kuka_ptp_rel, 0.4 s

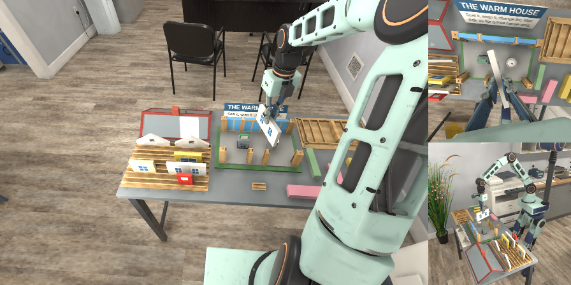R joints 22 33 27 96 -17 56 -10, 542 -21 211, 0 0 -100, 35 -93 0, 13. Torso joints 405. Base. Camera -4 141 730, 63 5 -78, 7 -100 0

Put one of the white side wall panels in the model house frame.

PTP_REL {A1 4.78, A2 2.87, A3 -4.64, A4 -6.33, A5 2.25, A6 1.93, A7 1.50}
GRIP(7.1)
